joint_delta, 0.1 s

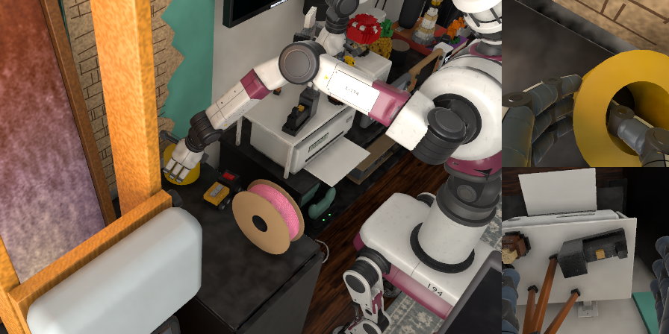R joints 151 -5 51 88 -36 -62 -28, 528 61 324, 0 0 -100, 0 100 0, 126, tips 0 -75 145, 23 74 147, 0 74 147, -23 74 147. L joints 118 7 -27 70 75 -22 37, 724 471 69, 41 11 -90, 39 -92 7, 20, tips 0 21 144, 23 -11 146, 0 -17 146, -23 -16 146. Torso joints 131. Camera -121 1204 1206, 43 -56 -71, -74 -67 8

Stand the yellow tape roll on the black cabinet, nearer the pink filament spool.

R499500500500500501500500 L560495487553483487497485t500478490i500512495m500513495r500513495
